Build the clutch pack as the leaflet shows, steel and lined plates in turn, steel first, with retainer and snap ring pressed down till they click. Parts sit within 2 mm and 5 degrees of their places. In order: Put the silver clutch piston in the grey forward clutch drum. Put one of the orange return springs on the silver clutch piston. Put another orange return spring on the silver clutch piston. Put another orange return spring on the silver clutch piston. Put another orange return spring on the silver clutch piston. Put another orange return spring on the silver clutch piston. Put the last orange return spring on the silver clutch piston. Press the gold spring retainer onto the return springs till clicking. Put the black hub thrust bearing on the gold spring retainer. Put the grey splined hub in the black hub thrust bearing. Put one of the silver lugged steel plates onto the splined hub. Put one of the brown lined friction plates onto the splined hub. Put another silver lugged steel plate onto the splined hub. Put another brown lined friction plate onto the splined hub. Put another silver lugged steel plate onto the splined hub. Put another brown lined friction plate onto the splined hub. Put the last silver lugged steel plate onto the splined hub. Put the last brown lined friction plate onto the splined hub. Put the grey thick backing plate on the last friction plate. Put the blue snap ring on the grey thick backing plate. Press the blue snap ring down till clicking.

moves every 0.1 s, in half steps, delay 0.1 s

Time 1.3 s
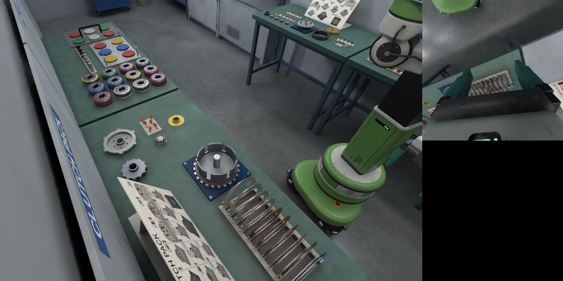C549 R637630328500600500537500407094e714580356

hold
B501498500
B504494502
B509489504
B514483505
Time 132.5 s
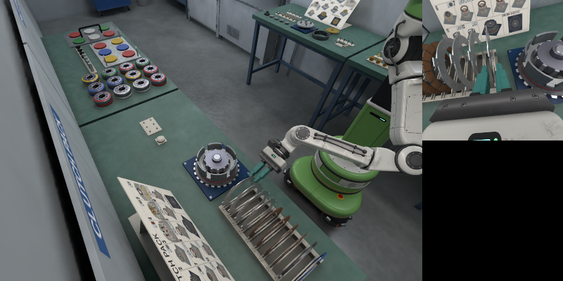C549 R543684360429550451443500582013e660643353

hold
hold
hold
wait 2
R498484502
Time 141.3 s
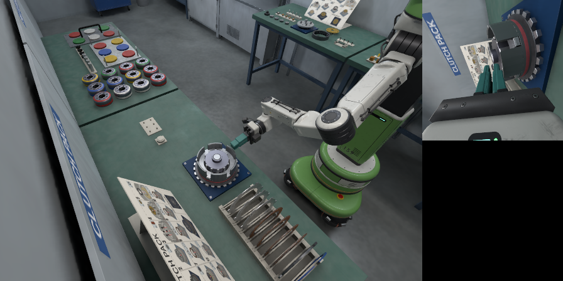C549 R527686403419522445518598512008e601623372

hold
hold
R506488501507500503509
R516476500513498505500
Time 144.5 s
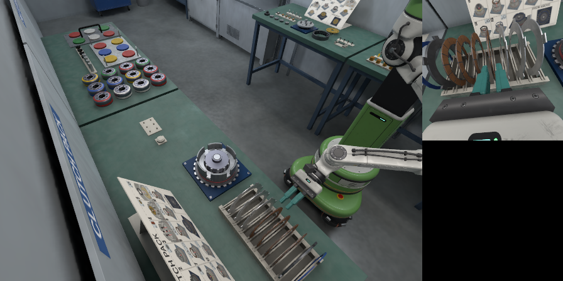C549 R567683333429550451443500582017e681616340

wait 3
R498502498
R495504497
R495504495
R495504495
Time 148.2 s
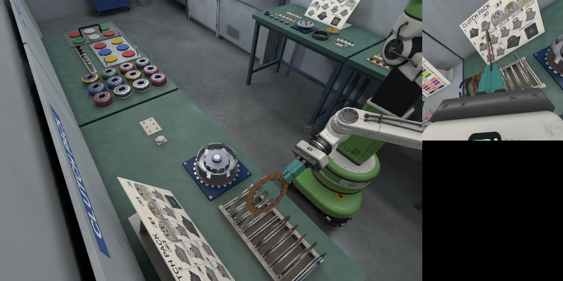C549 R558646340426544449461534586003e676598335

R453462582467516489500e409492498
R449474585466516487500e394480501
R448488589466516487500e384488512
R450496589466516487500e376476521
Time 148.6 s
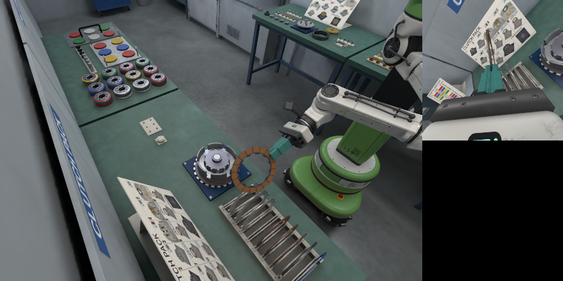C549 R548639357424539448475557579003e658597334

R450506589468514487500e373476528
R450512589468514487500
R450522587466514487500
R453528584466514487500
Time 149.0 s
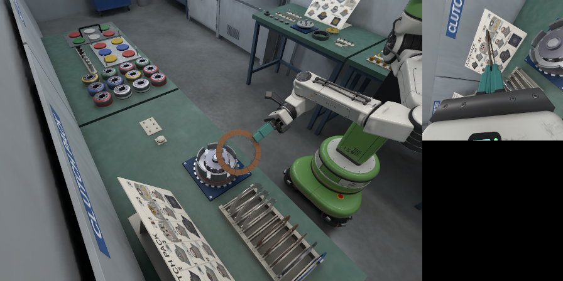C549 R538641375423535447489575565003e632593340

R455540582466514487500
R459552575466512487500
R463564566466512487500
R468574558466512487500
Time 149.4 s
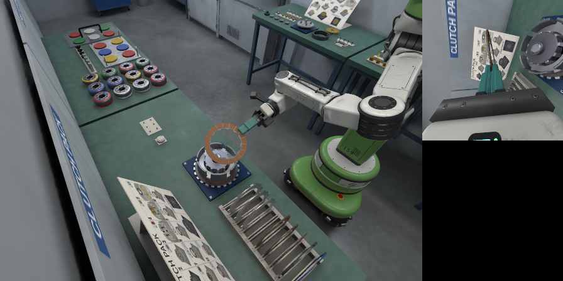C549 R529651391421529446503589545003e610596353

R475584546466510487500
R483590534466510487500e454548561
R490590521468510487500e470548550
R494584511473508490500
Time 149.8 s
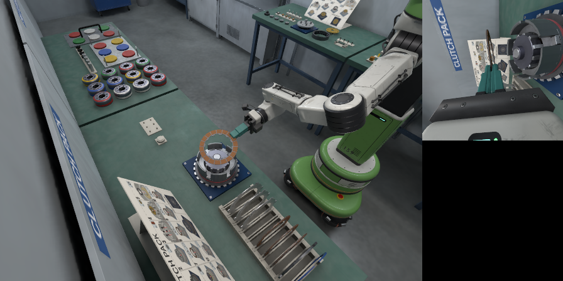C549 R524669400420524446514597522003e597604367

R497564507484504493500
R501542504
R500518500
R500506500
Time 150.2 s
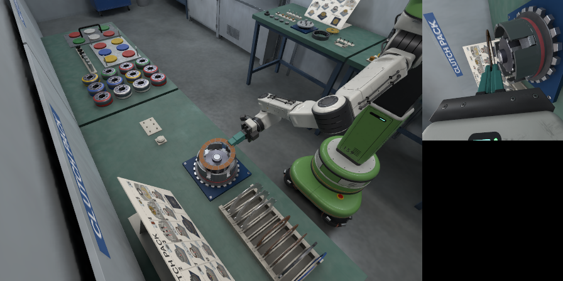C549 R523681401419523446519597512003e595612373

hold
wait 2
R502504498498500502500
R503510497499500504500
R502516498
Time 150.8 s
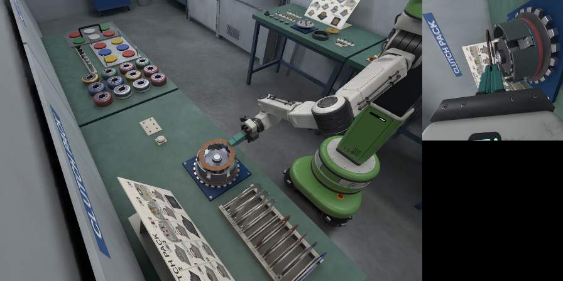C549 R523682401419523446519597512003e595613374

R500518500500500502500
R500520500
R502518500500500500510
R500516500500500500506
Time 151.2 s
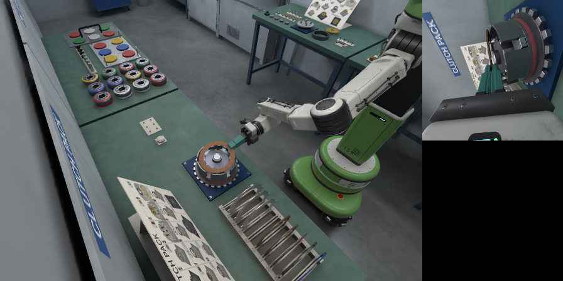C549 R523686400419522446518598512003e595616375

R500514502
hold
R502502502
R507498503
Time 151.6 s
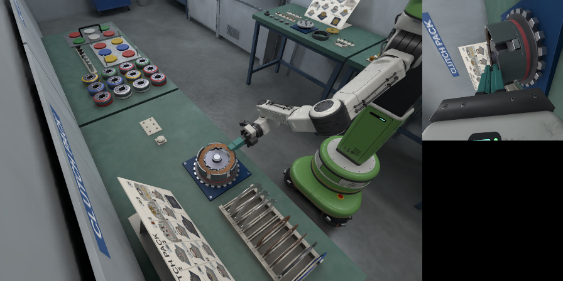C549 R523689400419522446518598513009e595618376

R512498508
R517494511
R519492512
R517490511
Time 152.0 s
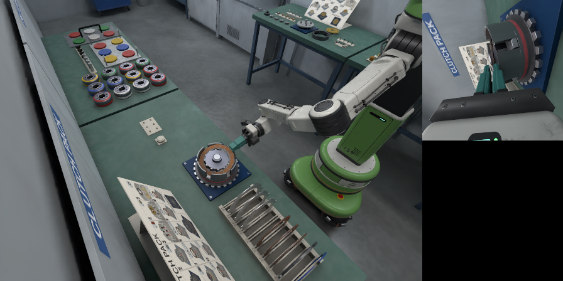C549 R525688402419522446518598512008e595618376

R514488509
R507490505
R502496502
hold
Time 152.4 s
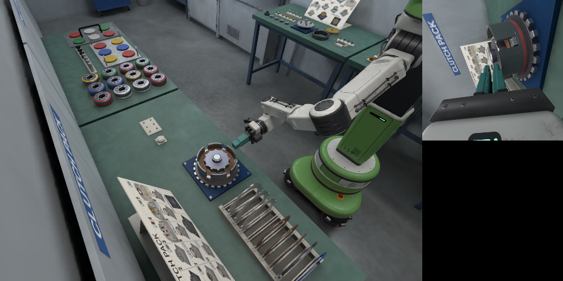C549 R528686403419522446518598512008e595617375

hold
R507488503507498503510
R513478501516496507500
R521468495525494511500
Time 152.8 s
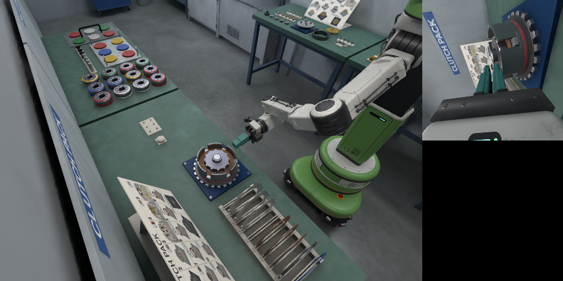C549 R529685404419523446517597516008e595617375

R528466488532492513500
R530468479534490515500
R533474472534490515500
R533480466534488515500
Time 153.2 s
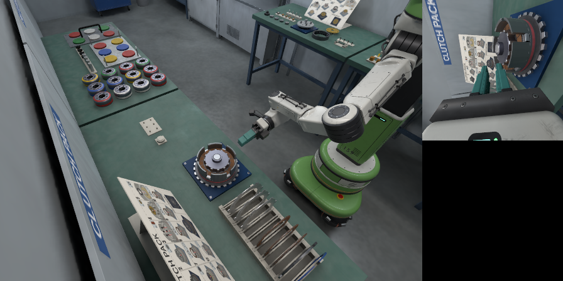C549 R535678401420527446506592538018e601615367

R533486462534488513500e562508447
R532490458534488513500e565510451
R532492458534488515500
R530494459532488515500
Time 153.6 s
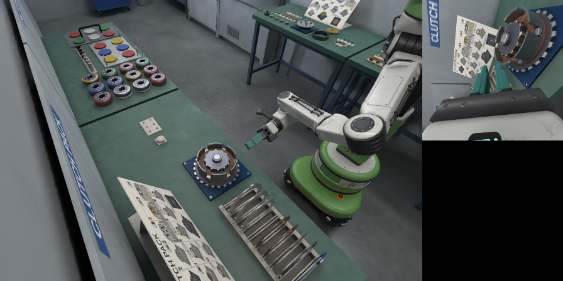C549 R541676393422533447493580559018e613616356

R529498457532486513500
R529498457532486513500
R529500455534486513500
R527500455534486513500
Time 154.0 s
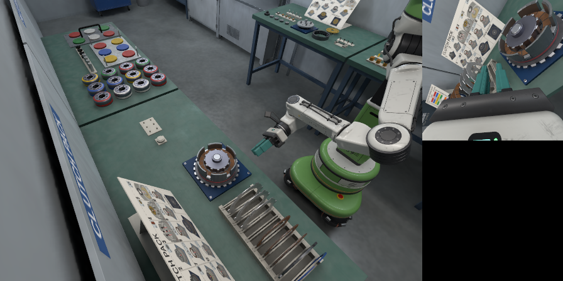C549 R547675384423537448479563575018e627617348

R525500454532486513500
R525502454532484513500
R524504452532484513500
R520504452532484513500
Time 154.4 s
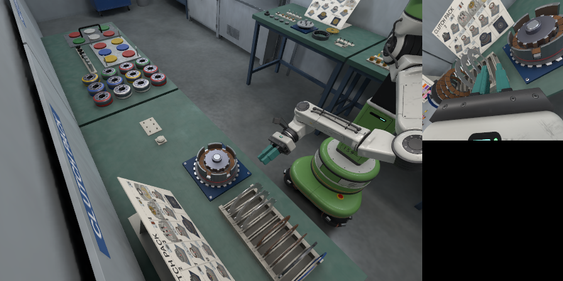C549 R553676374425542449465541584018e642618343

R516506451532484513500
R511510450531482511500
R505514450531482511500e555516500
R496518454531482511500
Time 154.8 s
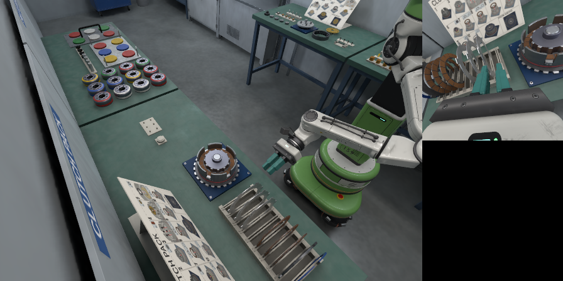C549 R556677364427547450452518586018e655619340

R486520456527484512500
R481520469518490508500
R481514480
R488508490
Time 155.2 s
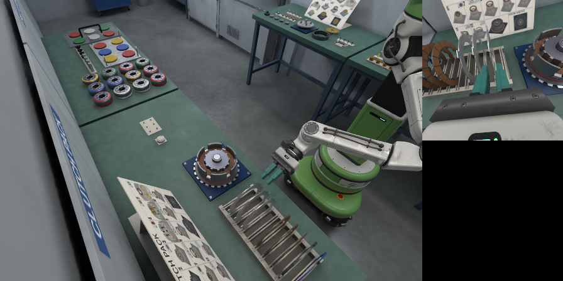C549 R553681356429550451443500582018e661623341

R495502497500500500500
R500500500
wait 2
R500500500
R495502497
R493504495
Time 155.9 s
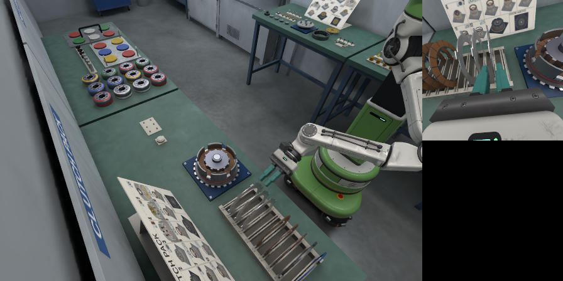C549 R552682355429550451443500582018e660623342

R493504495
R493504497
R493504495
R492504493
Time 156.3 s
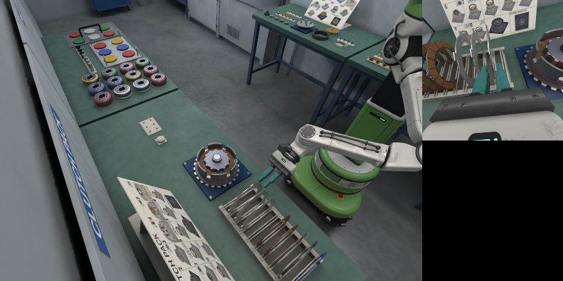C549 R550683354429550451443500582018e659624342

R492504493
R493504495500500500482
R495504497
R497502497
